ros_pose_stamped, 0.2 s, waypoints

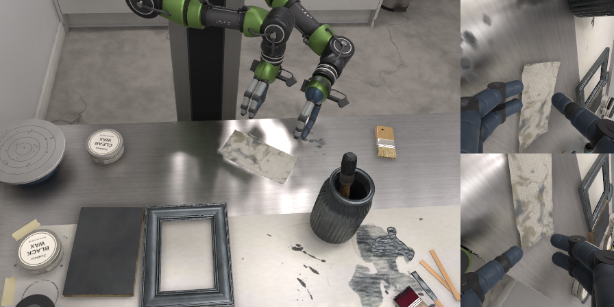R 338 107 73, 60 -39 -69, 58 -37 72, 31, tips 0 -25 146, 12 23 147, -12 24 147. L 415 228 71, 58 -38 -72, 61 -39 69, 32, tips 0 25 146, 12 -24 147, -12 -24 147. Camera 1099 -40 929, -59 8 -81, 8 100 4
right_pose: {position: {x: 0.3381, y: 0.1067, z: 0.0729}, orientation: {x: 0.808, y: 0.440, z: 0.186, w: 0.344}}
right_gripper: {position: 0.0314}
right_thumb: {thumb_x: 0.0000, thumb_y: -0.0249, thumb_z: 0.1460}
right_index: {index_x: 0.0115, index_y: 0.0234, index_z: 0.1469}
right_middle: {middle_x: -0.0115, middle_y: 0.0237, middle_z: 0.1467}
left_pose: {position: {x: 0.4147, y: 0.2281, z: 0.0708}, orientation: {x: 0.815, y: 0.443, z: 0.177, w: 0.328}}
left_gripper: {position: 0.0315}
left_thumb: {thumb_x: 0.0000, thumb_y: 0.0248, thumb_z: 0.1455}
left_index: {index_x: 0.0115, index_y: -0.0238, index_z: 0.1466}
left_middle: {middle_x: -0.0115, middle_y: -0.0237, middle_z: 0.1466}

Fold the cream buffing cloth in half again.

right_pose: {position: {x: 0.3447, y: 0.1107, z: 0.0748}, orientation: {x: 0.830, y: 0.405, z: 0.188, w: 0.333}}
right_gripper: {position: 0.0301}
right_thumb: {thumb_x: 0.0000, thumb_y: -0.0242, thumb_z: 0.1460}
right_index: {index_x: 0.0115, index_y: 0.0226, index_z: 0.1469}
right_middle: {middle_x: -0.0115, middle_y: 0.0230, middle_z: 0.1467}
left_pose: {position: {x: 0.4161, y: 0.2481, z: 0.0748}, orientation: {x: 0.815, y: 0.443, z: 0.177, w: 0.328}}
left_gripper: {position: 0.0316}
left_thumb: {thumb_x: 0.0000, thumb_y: 0.0247, thumb_z: 0.1456}
left_index: {index_x: 0.0115, index_y: -0.0243, index_z: 0.1468}
left_middle: {middle_x: -0.0115, middle_y: -0.0236, middle_z: 0.1467}
